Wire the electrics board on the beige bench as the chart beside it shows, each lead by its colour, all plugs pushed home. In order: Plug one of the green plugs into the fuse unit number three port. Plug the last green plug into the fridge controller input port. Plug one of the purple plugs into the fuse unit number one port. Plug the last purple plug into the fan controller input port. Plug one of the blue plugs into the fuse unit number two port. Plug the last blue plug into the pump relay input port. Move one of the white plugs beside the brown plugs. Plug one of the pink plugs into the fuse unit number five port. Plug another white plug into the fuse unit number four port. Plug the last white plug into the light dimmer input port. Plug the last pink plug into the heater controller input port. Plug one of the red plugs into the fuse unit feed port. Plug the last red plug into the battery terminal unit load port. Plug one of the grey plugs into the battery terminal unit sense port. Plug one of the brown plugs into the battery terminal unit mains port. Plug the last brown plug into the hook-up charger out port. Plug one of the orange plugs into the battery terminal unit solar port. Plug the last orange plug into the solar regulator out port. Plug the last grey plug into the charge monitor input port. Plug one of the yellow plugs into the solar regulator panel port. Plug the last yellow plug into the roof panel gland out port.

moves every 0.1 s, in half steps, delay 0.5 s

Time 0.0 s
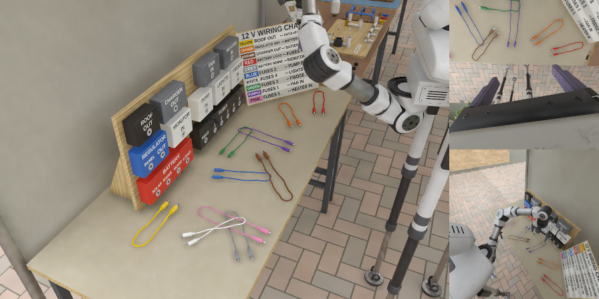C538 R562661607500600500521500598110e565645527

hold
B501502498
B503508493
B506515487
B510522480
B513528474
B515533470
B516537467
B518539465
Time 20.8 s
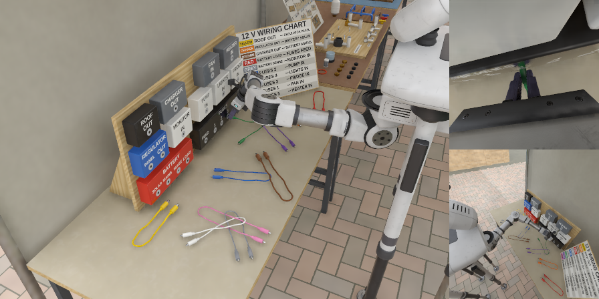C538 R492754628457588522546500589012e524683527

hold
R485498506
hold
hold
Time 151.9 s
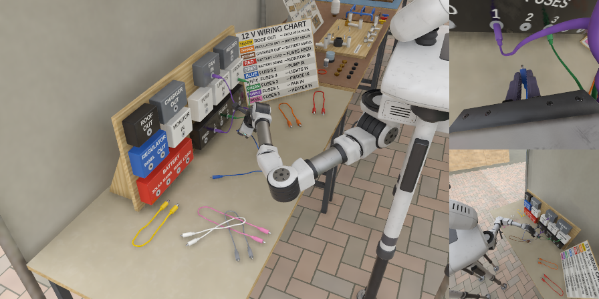C538 R503755599469577556541457581012e533719477

R492500509
R492500509
R494500509
R494500509
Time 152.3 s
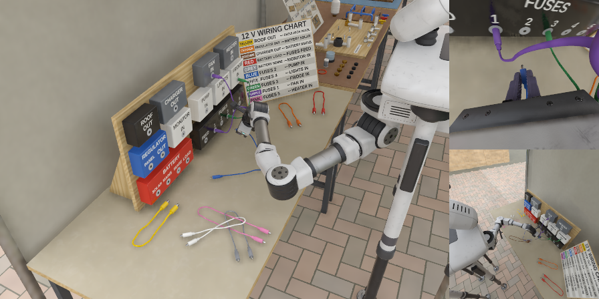C538 R501754601469577556541457581012e533719479

R494500509
R492500509
R492500509
R494500509
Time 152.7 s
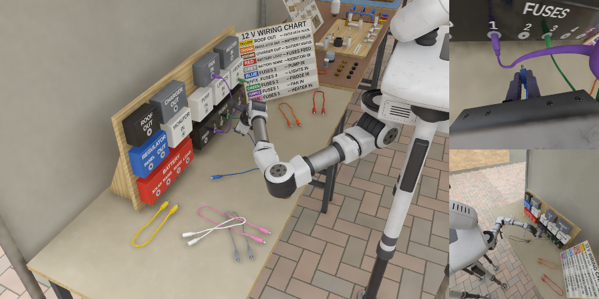C538 R499754603469577556541457581012e532718481

R494500509
R492500509
R492500509
R492500509
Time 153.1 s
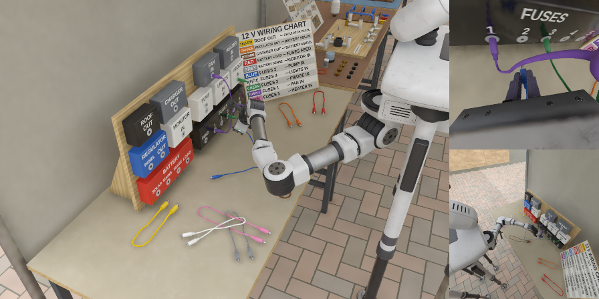C538 R498754605469577556541457581012e531718483

R490500507
R490500507e499506508
R490500507
R490500507
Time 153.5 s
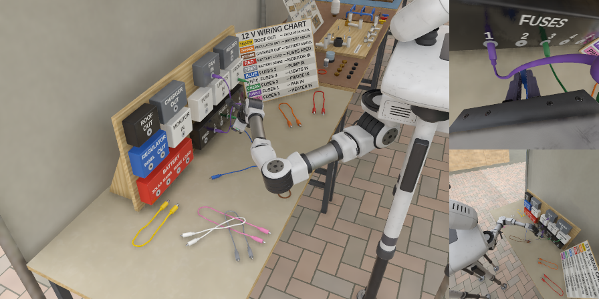C538 R497754607469577556541457581012e530718485

R490500507
R492500506
R492500506
R489500506
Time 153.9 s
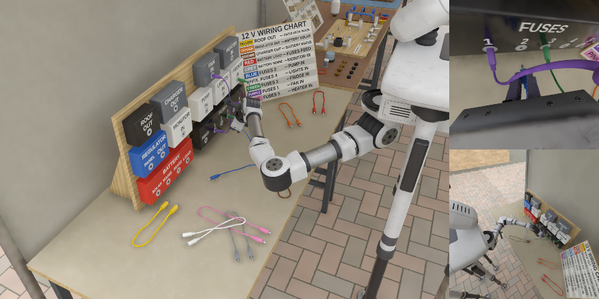C538 R495754608469577556541457581012e529718487

R489500506
R489500506
R489500506
R491500504
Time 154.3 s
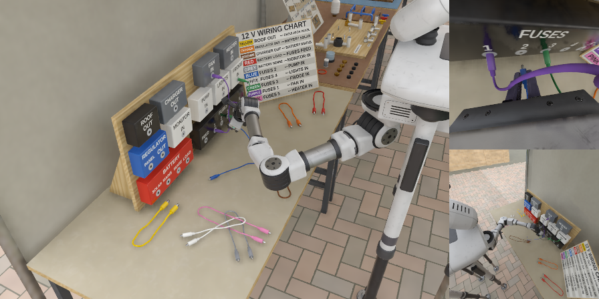C538 R493754610469577556541457581012e529718489

R495500504
hold
hold
hold
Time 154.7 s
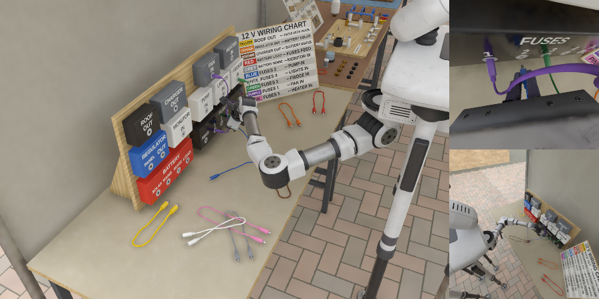C538 R491754611469577556541457581012e528717490

R498500501
hold
R497500502
R497500502
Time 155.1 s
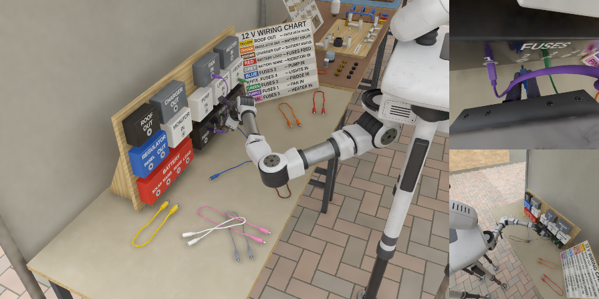C538 R489754612469577556541457581012e528717491

R498500504
R498500504
R497500502
hold
R498500501
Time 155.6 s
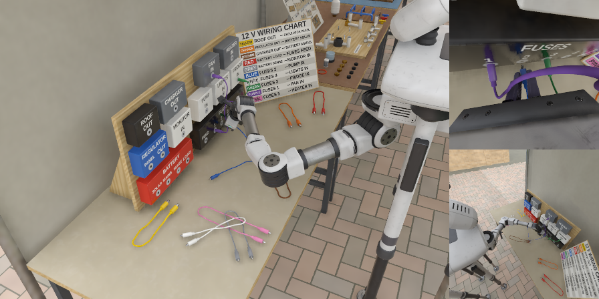C538 R489754612469577556541457581012e528717492

R497500502
hold
hold
R497500500
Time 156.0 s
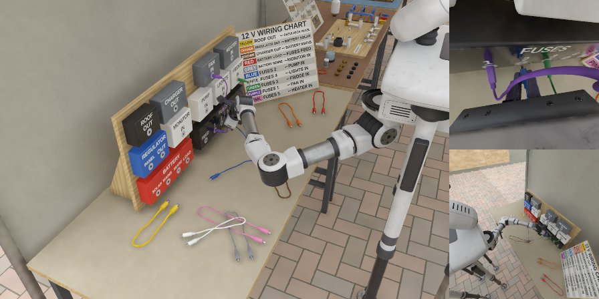C538 R488754613469577556541457581012e527717492

hold
R498502501
hold
R497500500
R500500500
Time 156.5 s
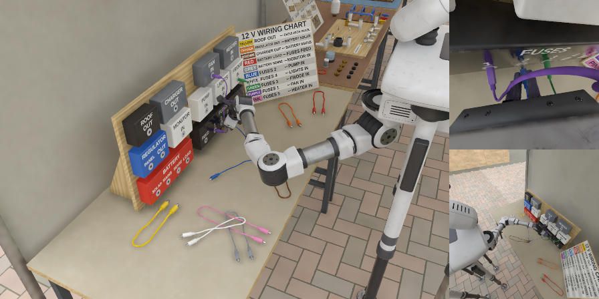C538 R488754613469577556541457581012e527717493

hold
hold
hold
hold
hold
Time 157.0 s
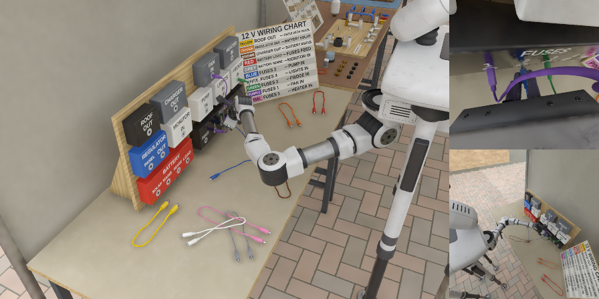C538 R487754613469577556541457581012e527717493

R498500501
R494500502
R489500506
R489500506
R489500506
hold
R491502504
R489502506
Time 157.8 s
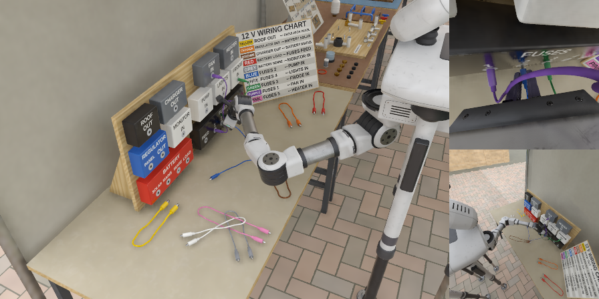C538 R487754614469577556541457581012e527717493

hold
R491502504
R491502504
R489502506
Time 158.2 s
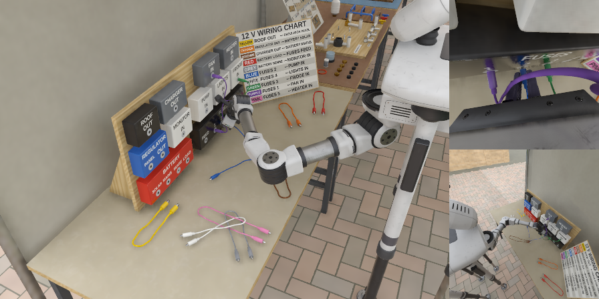C538 R486754614470577556541457581012e527716494

hold
R491502504
R489502506
hold
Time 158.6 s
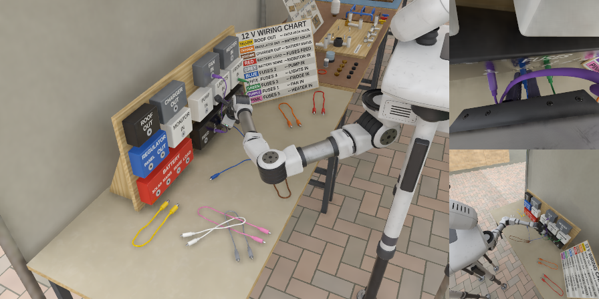C538 R486754614470577556541457581012e527716494

R486502505
hold
hold
hold
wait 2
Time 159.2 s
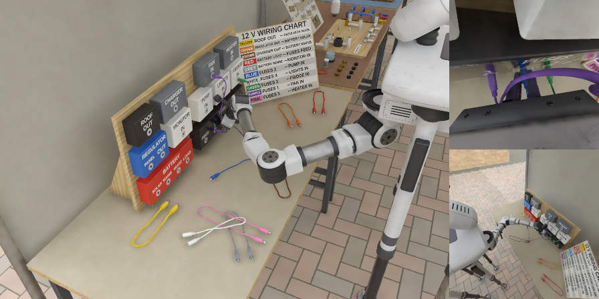C538 R485754615470577556541457581012e527716495

R489502506
R494502502
R498502501
R503502498
R508502497
R509500496
R508500497
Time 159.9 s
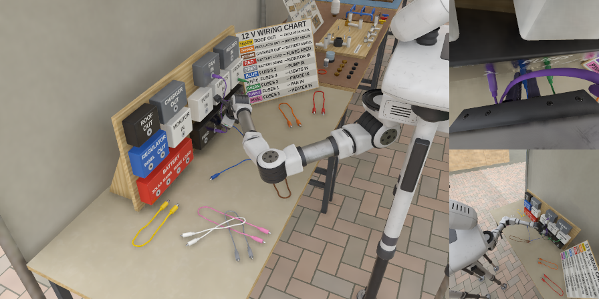C538 R485754615470577556541457581012e526716495

R503500498
hold
hold
hold
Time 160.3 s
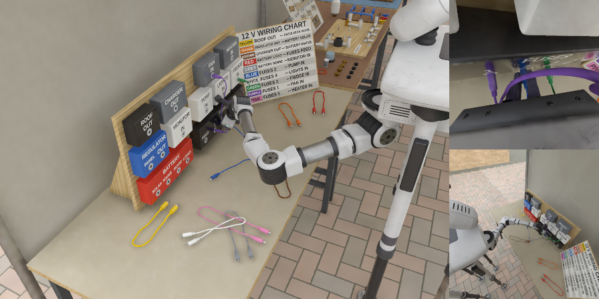C538 R486755614468576557541457581012e527717494

R502500499
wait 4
R503500498500500500516
hold
hold
R502500499
R503498498
R513488488
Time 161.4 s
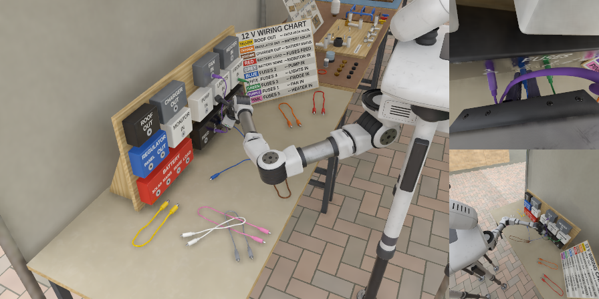C538 R486755614469577556541457581012e527716494

R528480471
R548482454499500498500
R562490443
R564492439497498500500
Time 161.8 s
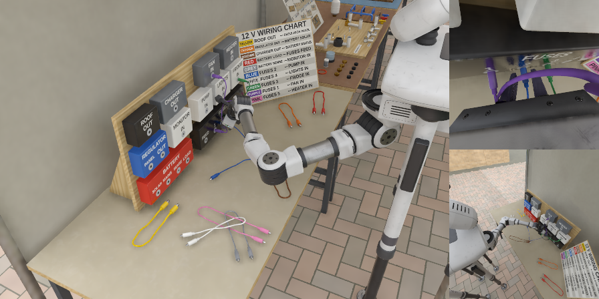C538 R486754614469576556541457581028e527716493

R556492435496496501500e527500440
R544494425492490503500
R532494419490484503500
R523494418487478502500
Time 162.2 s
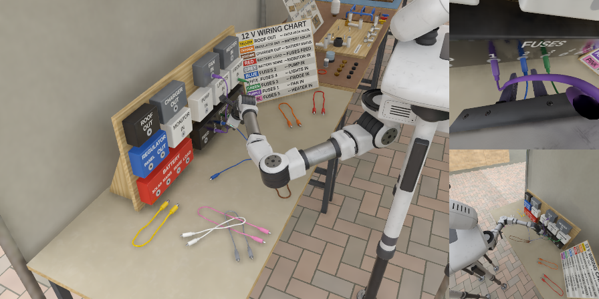C538 R492751608469577556541457581028e529715487

R512494423487476502500
R496496435487472502500e510482480
R483498448486470501500
R480498453486468501500
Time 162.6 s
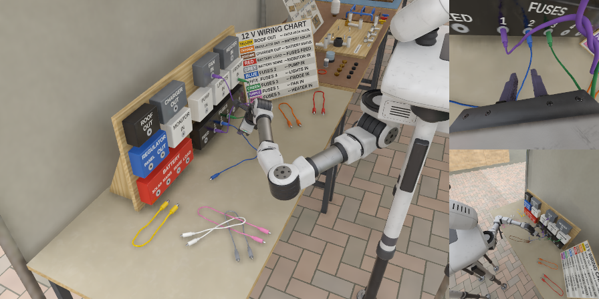C538 R504750594466578553538460584028e534715474

R478496451487468500500
R481496452486468498500
R480496453486470498500
R479496456486470498500e491486512
